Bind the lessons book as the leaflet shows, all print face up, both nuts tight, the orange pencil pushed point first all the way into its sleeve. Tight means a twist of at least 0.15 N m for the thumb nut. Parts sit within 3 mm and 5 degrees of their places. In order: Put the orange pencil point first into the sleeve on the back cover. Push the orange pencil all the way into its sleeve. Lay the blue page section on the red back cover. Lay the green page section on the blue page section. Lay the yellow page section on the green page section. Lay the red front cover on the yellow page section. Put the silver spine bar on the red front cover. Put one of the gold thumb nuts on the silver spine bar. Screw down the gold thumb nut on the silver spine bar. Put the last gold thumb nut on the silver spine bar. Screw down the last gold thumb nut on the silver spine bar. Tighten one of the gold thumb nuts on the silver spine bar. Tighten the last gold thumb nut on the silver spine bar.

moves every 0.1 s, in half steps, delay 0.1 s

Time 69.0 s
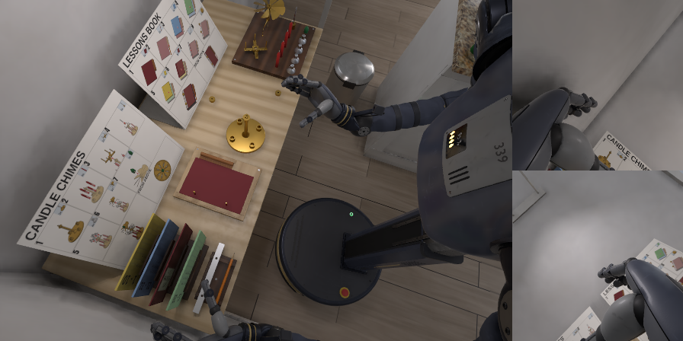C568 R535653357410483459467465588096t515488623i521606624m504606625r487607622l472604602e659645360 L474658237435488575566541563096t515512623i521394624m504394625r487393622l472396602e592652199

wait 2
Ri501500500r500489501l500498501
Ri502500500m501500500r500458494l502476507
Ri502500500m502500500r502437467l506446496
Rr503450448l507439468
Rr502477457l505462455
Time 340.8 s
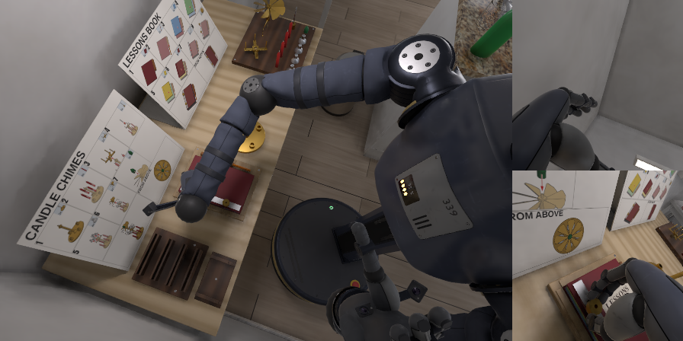C568 R464713314500600500477500597018t512530624i525562625m506565625r490543556l478542551e511641355 L537571252470430565489570570096t515512623i521394624m504394625r487393622l472396602e591683218

R501494502500446500500t501492500i499510500m500507500r500499503l500499503
R500486500500476500500t502494500m501504500r500500505l501498506
R500478497500482500500r500499506l500500504e497482520
R508472494500472500500r500499503l500500502e497474530
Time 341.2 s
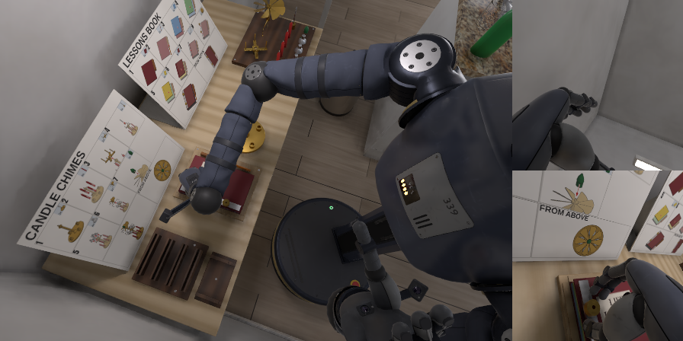C568 R464711314500600500446500584035t514522624i524572625m506573625r490542560l479540555e511638362 L537571252470430565489570570096t515512623i521394624m504394625r487393622l472396602e591683218

R524480492500464500500r500500502l500500502
R541492488500462500500r500500502
R548500485500462500500
R550500484500462500500r500500502l500500502
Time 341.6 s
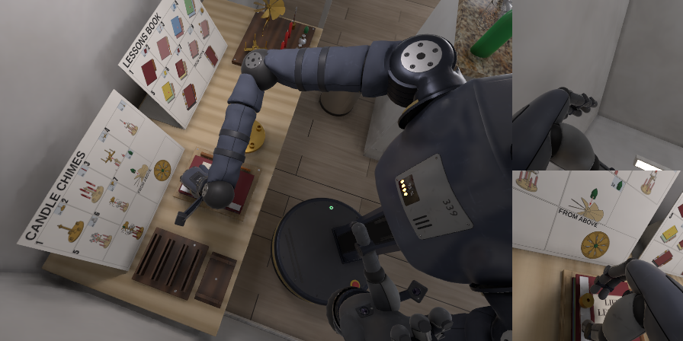C568 R470708312500600500426500567036t514521624i524572625m506572625r490541564l478540557e512635369 L537571252470430565489570570096t515512623i521394624m504394625r487393622l472396602e591683218

R553500484500464500500r500500502
R555500485500464500500e508492524
R555500485499462498500r500499501l501499501e505490521
R548500485500464500500
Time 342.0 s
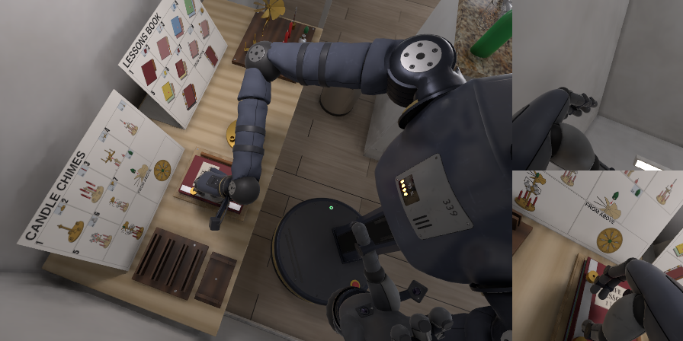C568 R481708308500600500410500544036t514521624i524572625m506572625r490541566l478540559e514634374 L537571252470430565489570570096t515512623i521394624m504394625r487393622l472396602e591683218

R541508485500466500500
R533514488500470500500
R518522494499476498500
R507528500499482498500t501503500i500497500m500496500
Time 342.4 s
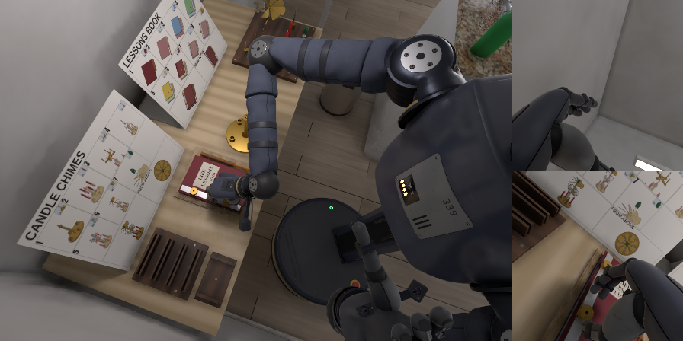C568 R489709305500600500402500521036t514521624i524572625m506572625r490540566l479539560e515634377 L537571252470430565489570570096t515512623i521394624m504394625r487393622l472396602e591683218

R500520503500490500500t501511500i500490500m500488500
Ri500490500m500488500
Rt500510500i500490500m500495500
Rt500499500i500496500m500498500
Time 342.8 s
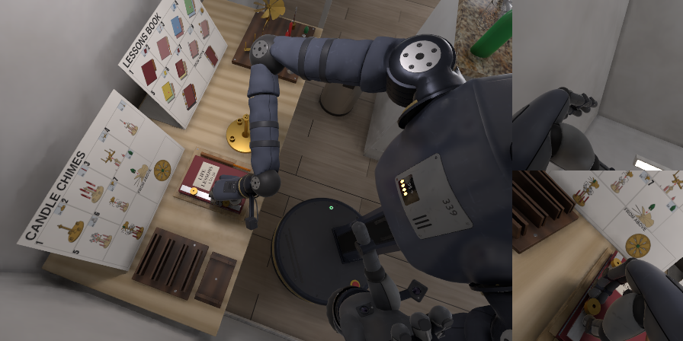C568 R490713306500600500401500515017t515530624i524563625m506562626r490540566l479539560e516635377 L537571252470430565489570570096t515512623i521394624m504394625r487393622l472396602e591683218

Rt500502499i500499500m500497499
Rt501511496i499496498m499492497r500500498l500501498
Rt502517495i498493498m499490496r500500497l501500497
Ri499493497r500500497l501500497
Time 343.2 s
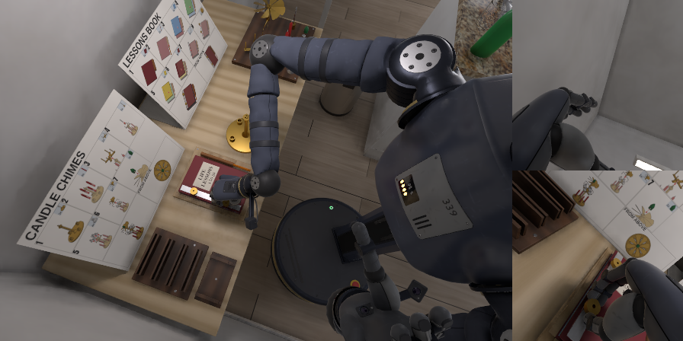C568 R490713306500600500401500515014t516531623i524562625m506560625r490540564l479539558e516635377 L537571252470430565489570570096t515512623i521394624m504394625r487393622l472396602e591683218

Rt501516495i499492498r500500497l501500497
Rt501517494i499491497m500491496r500500497
R499498498500504500500r500500497l500500498
R497498500500516500500t501518494i498491497r500500497l500500498
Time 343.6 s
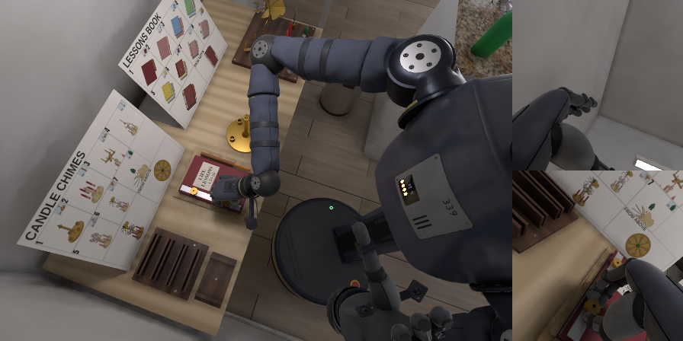C568 R490713306500600500401500516013t516532623i524561625m506560625r490540561l479539555e516635377 L537571252470430565489570570096t515512623i521394624m504394625r487393622l472396602e591683218

R497498500500530500500m500490496l500500498e494510477
R497498500500536500500t502519494i498491497r500501497l500501498
R497500500500536500500t503520493l500501498
R498500501500522500500t505522492i498490496m500489495
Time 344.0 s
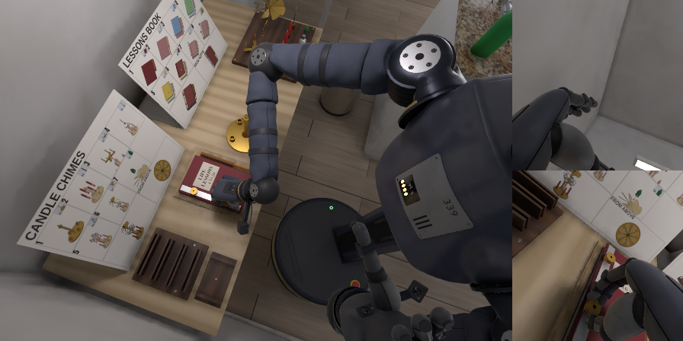C568 R489713306500600500408500539013t512532624i524560625m506560625r491541558l479540552e515638372 L537571252470430565489570570096t515512623i521394624m504394625r487393622l472396602e591683218

Rt507524491m500488494r499501499l500501499
R498500501500502500500
Rt508524491m499488495r499501499l500501499
R500498500r500502499
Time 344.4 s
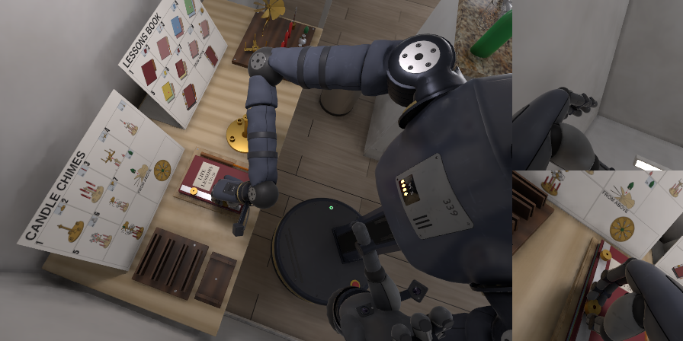C568 R489713306500600500409500542013t512532624i524560624m507560625r490542556l478541551e515639372 L537571252470430565489570570096t515512623i521394624m504394625r487393622l472396602e591683218

hold
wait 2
R500500500500514500500t509524491i497490496
R500498500500526500500
R502498499500520500500
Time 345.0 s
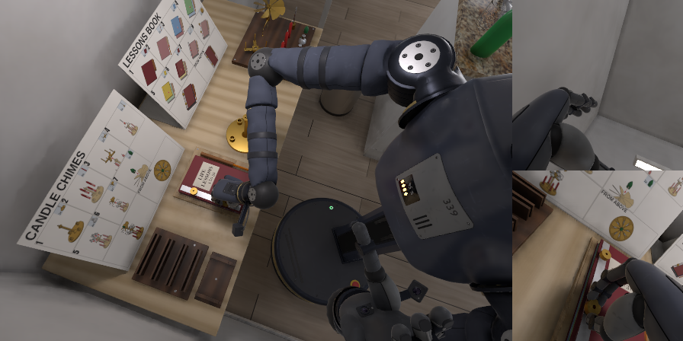C568 R489713306500600500412500548013t512532624i524560625m507560625r490543556l478541551e515640370 L537571252470430565489570570096t515512623i521394624m504394625r487393622l472396602e591683218

hold
hold
Rt510524491
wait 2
R499500498500514500500
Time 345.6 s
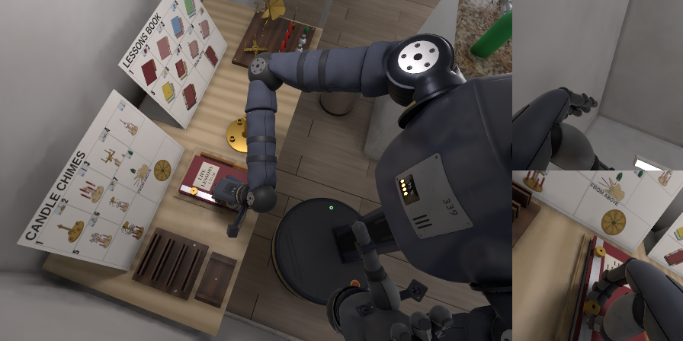C568 R489713306500600500415500553013t513532624i523561624m507559625r490543556l478541551e515641369 L537571252470430565489570570096t515512623i521394624m504394625r487393622l472396602e591683218

R499500498500526500500t511524490i499489496e495506479
R499498498500520500500
hold
hold
